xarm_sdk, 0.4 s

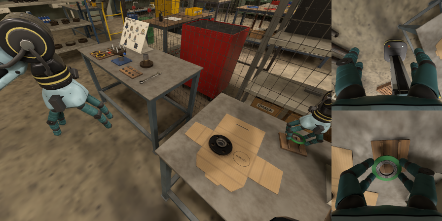R 370 -677 64, 0 0 -100, -61 -79 0, 51, tips 19 -34 131, 19 33 131, -19 34 131, -19 -34 131. L 419 165 292, 0 0 -100, 0 -100 0, 112, tips 19 66 131, 19 -66 131, -19 -66 131, -19 66 131. Base. Camera 134 -17 584, 70 -13 -70, -18 -98 0
right.set_servo_cartesian([369.9, -676.9, 63.5, 180.0, -0.4, -37.5])
right.set_gripper_position(385)
right.move_thumb(19.1, -33.5, 130.5)
right.move_index(18.6, 33.2, 130.8)
right.move_middle(-18.6, 33.8, 130.9)
right.move_ring(-18.6, -33.8, 130.8)
left.set_servo_cartesian([418.8, 164.8, 291.9, -179.9, 0.2, 0.0])
left.set_gripper_position(850)
left.move_thumb(18.6, 66.1, 131.0)
left.move_index(18.6, -66.1, 131.0)
left.move_middle(-18.6, -66.1, 131.0)
left.move_ring(-18.6, 66.2, 131.0)
base.move(0.0, 0.0, 0.0)

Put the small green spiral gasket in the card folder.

right.set_servo_cartesian([360.1, -545.8, 86.1, 180.0, -0.1, -13.8])
right.set_gripper_position(272)
right.move_thumb(18.8, -24.4, 129.1)
right.move_index(18.6, 17.5, 127.9)
right.move_middle(-18.6, 18.0, 127.9)
right.move_ring(-18.6, -19.9, 128.3)
left.set_servo_cartesian([418.5, 165.0, 292.0, -180.0, 0.1, 0.0])
base.move(-0.1, 0.0, 0.0)
